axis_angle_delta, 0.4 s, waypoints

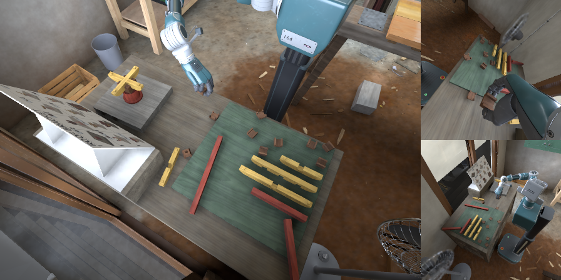R 400 -206 1012, 2 -1 -100, 7 100 -1, 29, tips 15 23 124, 24 68 126, 7 68 125, -10 42 56, -22 41 51. Base. Camera 862 174 1707, -38 -28 -88, -59 81 0

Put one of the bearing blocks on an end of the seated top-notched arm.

position: 5.3 -13.7 2.4; rotation: 0.01 0.01 -1.00 27.5; gripper: 1.5; thumb: 0.1 1.2 -0.3; index: -0.1 -0.6 -0.1; middle: 0.0 -0.6 -0.2; ring: 0.0 0.0 0.0; little: 0.1 -0.1 0.1
base: 0.0 0.0 0.0
